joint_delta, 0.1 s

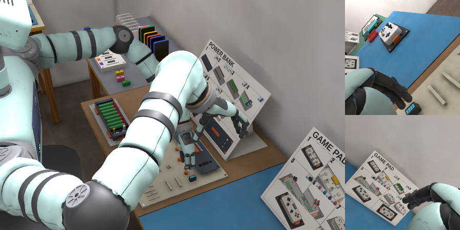R joints 112 80 -77 110 -120 95 -152, 478 -223 488, 0 0 -100, 100 0 0, 81, tips 13 -10 103, 18 89 104, 3 89 105. L joints 87 38 -121 73 -18 27 87, 513 104 62, -1 0 -100, -21 98 0, 22, tips 13 -22 105, 20 -56 106, 6 -56 105. Torso joints 312. Base. Camera 217 -818 1064, 20 75 -63, 97 -24 2

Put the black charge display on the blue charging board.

R500500500500500500501500 L477437511407501527495501t500500500i500499500m500500500 B500500500
